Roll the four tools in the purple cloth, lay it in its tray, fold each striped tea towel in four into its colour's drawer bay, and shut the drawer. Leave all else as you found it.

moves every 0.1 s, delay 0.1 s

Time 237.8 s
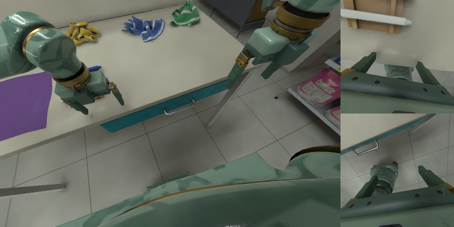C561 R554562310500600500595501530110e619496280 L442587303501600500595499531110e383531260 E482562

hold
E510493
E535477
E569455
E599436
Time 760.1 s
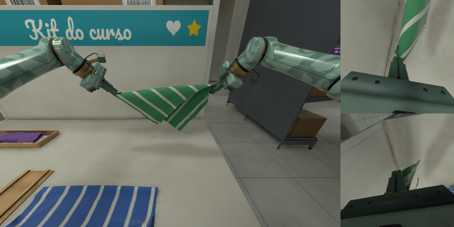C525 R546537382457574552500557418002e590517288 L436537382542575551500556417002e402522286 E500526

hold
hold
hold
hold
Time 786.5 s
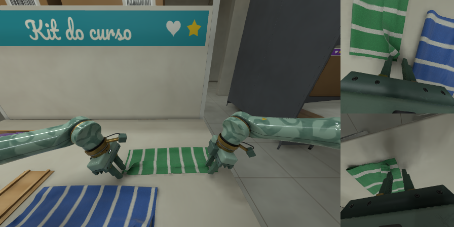C525 R538601328473596506500506400026e609531281 L452601324534594506500506400026e379545272 E500526

R504492486500500500500 L495492487
R506486489501500500500 L492486489501500500500
R507478491502500500500 L488478490502500500500
R508471492503500500500 L485472491503500500500
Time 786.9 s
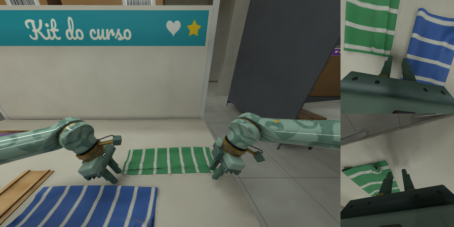C525 R540598323473596507500507400026e612530278 L450598320534594506501506400026e376544269 E500526

R509469493504500500500e511485484 L483470492504500500500
R509471494504500500500 L484471493504500500500e490487482
R508477495503500500500 L486477495503501500500e493490486
R506484497 L490484497502501500500
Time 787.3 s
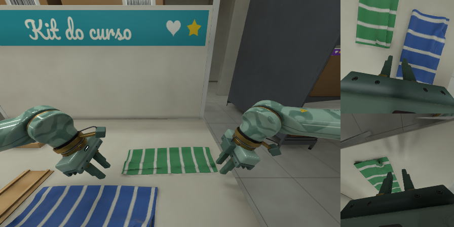C525 R544586320472595512499512401026e617524271 L444586316534593512501512401026e371539261 E500526

R503492498 L494492499
hold
R500499500
hold
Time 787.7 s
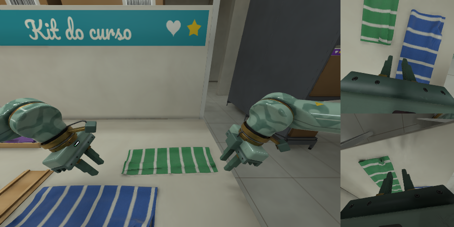C525 R545582319472595513499514401026e618523269 L441582316534593513500514401026e370538258 E500526

hold
hold
L504501508499499502494
L507503518499499504485
L510506527498499505500
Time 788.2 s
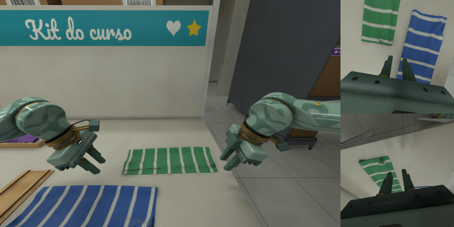C525 R545582319472595513499514401026e618523269 L442582318532594512500513401026e371538260 E500526

L511508532497499506481
L511509534497499507500
L511511534497499507476
L512512531497500506500
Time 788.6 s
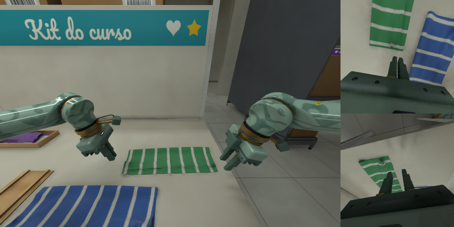C525 R545582319472595513499513401026e618523269 L446586332523597508500508400000e381536273 E500526

L512512528497500506500
L513514523497499506500
L513517519497499506500
L511518515497500505500
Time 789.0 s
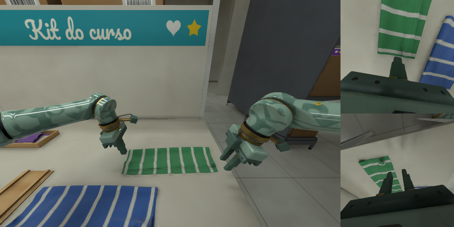C525 R545582319472595513499513401026e618523269 L452592343515599502501502400000e394535285 E500526

L509517510498500504500
L505516504499500503500
L502514500500500502500
L501511498501500502500
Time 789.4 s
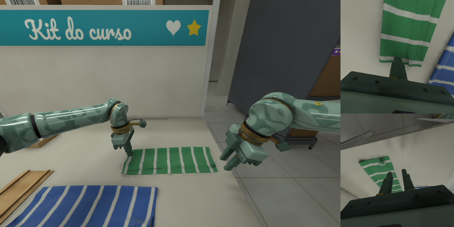C525 R545582319472595513499513401026e618523269 L455600347509600499500499400000e403538291 E500526

L501508497
L501504494
L500501490
L500500485
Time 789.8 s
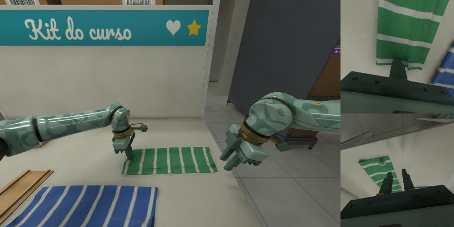C525 R545582319472595513499513401026e618523269 L455603345508600500500500400000e403540291 E500526

L500499482
L499499480
L499499480
L500500481
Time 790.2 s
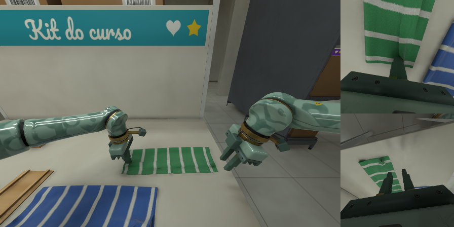C525 R545582319472595513499513401026e618523269 L455603337508600500500500400000e398539288 E500526

L501500483e493496495
L502500483
L501499484
L501499487
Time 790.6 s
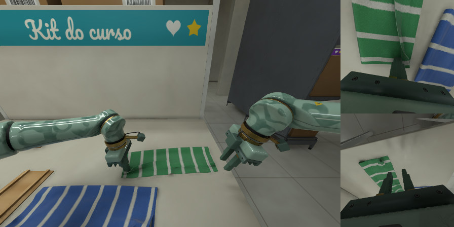C525 R545582319472595513499513401026e618523269 L455603330508600500500500400000e395538286 E500526

L500499491
L500499495
hold
hold
